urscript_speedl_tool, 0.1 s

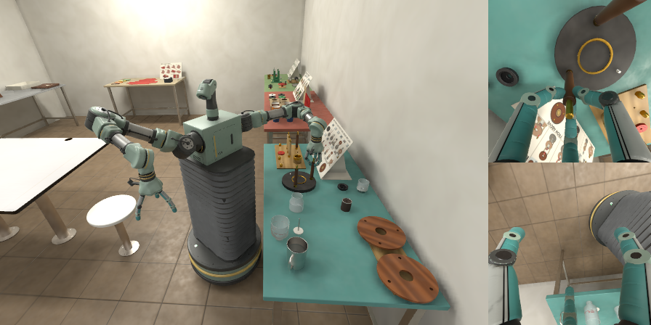R -397 648 758, 0 100 0, 68 0 73, 142, tips 0 -82 147, 71 41 147, -71 41 147. L 387 729 1207, 0 100 0, -100 0 0, 13, tips 0 14 146, 10 -10 146, -14 -5 146. Base. Camera 867, -2 50 86, 100 4 0

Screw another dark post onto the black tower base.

speedl(in_tool([0.000, 0.000, 0.000, 0.00, 0.00, 0.00]), a=5) # right
rq_move(0) # right
set_thumb([0.000, 0.000, 0.000]) # right
set_index([0.000, 0.000, 0.000]) # right
set_middle([0.000, 0.000, 0.000]) # right
speedl(in_tool([0.000, 0.000, 0.000, 0.00, 0.00, 0.00]), a=5) # left
rq_move(226) # left
set_thumb([0.000, 0.000, 0.000]) # left
set_index([0.006, 0.015, 0.001]) # left
set_middle([0.000, 0.000, 0.000]) # left
set_base([0.000, 0.000, 0.00])
